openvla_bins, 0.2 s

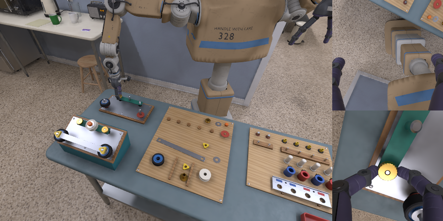R -286 -91 1103, 0 70 71, 2 71 -70, 24, tips 0 -21 146, 0 20 146. L 573 -279 717, 0 70 71, -99 8 -8, 126, tips 0 75 146, 0 -74 147. Base. Camera 1653, 0 -70 -71

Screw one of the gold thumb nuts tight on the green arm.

128 128 128 128 129 128 18 128 130 127 128 125 127 128 128 128 128 128 128 255 128 128 128 128 128 128 128 128 128
